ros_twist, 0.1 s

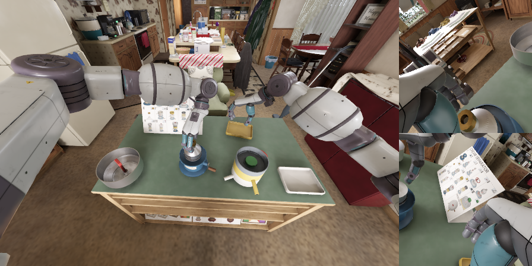R 739 -209 1012, 0 0 -100, 64 77 0, 62, tips 21 17 153, 29 99 154, 6 99 154. L 614 37 975, 0 0 -100, 94 -34 0, 60, tips 21 -18 153, 30 -98 154, 6 -98 155. Base. Head 0 45. Camera 191 0 1458, 71 0 -71, 0 -100 0

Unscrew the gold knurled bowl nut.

right_twist: {linear: {x: 0.000, y: 0.000, z: 0.000}, angular: {x: 0.00, y: 0.00, z: 0.00}}
right_gripper: {position: 0.062}
right_thumb: {thumb_x: 0.000, thumb_y: 0.000, thumb_z: 0.000}
right_index: {index_x: 0.000, index_y: 0.000, index_z: 0.000}
right_middle: {middle_x: 0.000, middle_y: 0.000, middle_z: 0.000}
left_twist: {linear: {x: 0.000, y: 0.000, z: 0.000}, angular: {x: 0.00, y: 0.00, z: 0.00}}
left_gripper: {position: 0.053}
left_thumb: {thumb_x: 0.000, thumb_y: -0.030, thumb_z: 0.000}
left_index: {index_x: 0.000, index_y: 0.040, index_z: 0.000}
left_middle: {middle_x: 0.000, middle_y: 0.030, middle_z: 0.000}
cmd_vel: {linear: {x: 0.000, y: 0.000}, angular: {z: 0.00}}
head: {pan: 0.00, tilt: 0.00}
